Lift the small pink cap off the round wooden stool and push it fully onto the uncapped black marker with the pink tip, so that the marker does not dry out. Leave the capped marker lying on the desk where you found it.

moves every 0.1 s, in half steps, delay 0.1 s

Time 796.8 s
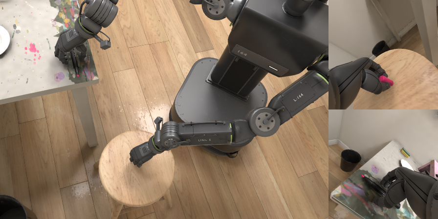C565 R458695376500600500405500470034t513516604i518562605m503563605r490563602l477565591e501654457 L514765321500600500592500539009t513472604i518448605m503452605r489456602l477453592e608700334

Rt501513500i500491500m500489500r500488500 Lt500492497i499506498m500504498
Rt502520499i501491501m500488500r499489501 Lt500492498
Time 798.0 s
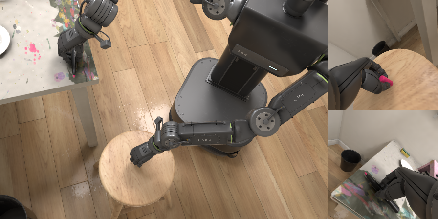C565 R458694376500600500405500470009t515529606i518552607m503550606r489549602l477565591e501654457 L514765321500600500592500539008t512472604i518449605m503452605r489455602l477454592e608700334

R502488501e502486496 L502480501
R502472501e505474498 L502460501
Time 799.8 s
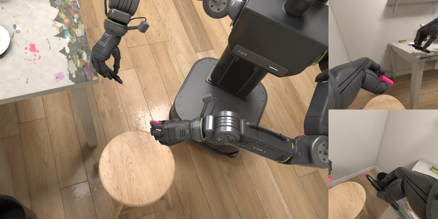C565 R490682358525591467426496433009t513530604i518553607m504551607r490550602l477565591e506649463 L523690326453575547585524547007t512471604i518449605m503452605r489455602l477454592e635685307

R564496469477476488500 L512378518529500528500
R558496471481478489500 L500396526523500523500
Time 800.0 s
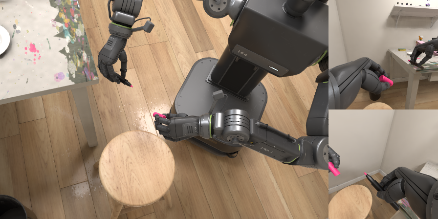C565 R495681355530588463431493428009t513530604i518553607m504551607r490550602l477565591e506650463 L524680326446566553582527550007t512471604i518449605m503452605r489455602l477454592e637684306

R544496478483482493500 L488426528515500515500
R530496485489488495500 L484454526t501493498i499507498m501503499
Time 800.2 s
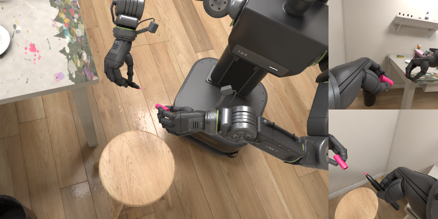C565 R500681352535585461436491424009t513530604i518553607m504551607r490550602l477565591e505652462 L524670328442558557581529552007t512471604i518449605m503452605r489455602l477454592e637684306

R519498491 L488476519
hold
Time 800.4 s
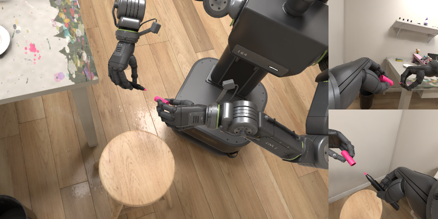C565 R503681350538583459439489422009t513530604i518553607m504551607r490550602l477565591e505653462 L523666331441555559580530553008t512471604i518449605m503452605r489455602l477454592e635683307

R506498501498498499500
R504498502
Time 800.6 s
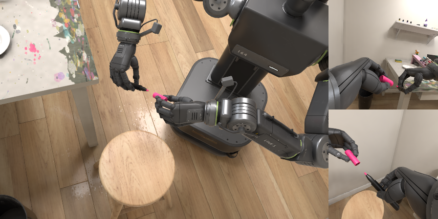C565 R504681350539582459440489421009t513530604i518553607m504551607r490550602l477565591e504653462 L522665332440554559580530553008t512471604i518449605m503452605r489455602l477454592e633682307

hold
hold
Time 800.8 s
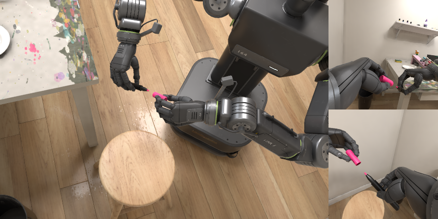C565 R504681350539582458440489421009t513530604i518553607m504551607r490550602l477565591e504653462 L522664332440554559579530553008t512471604i518449605m503452605r489455602l477454592e633682307

L501504509496496500500t501490497e501492498
L499506517490490502500t502486496i499509497m500503499
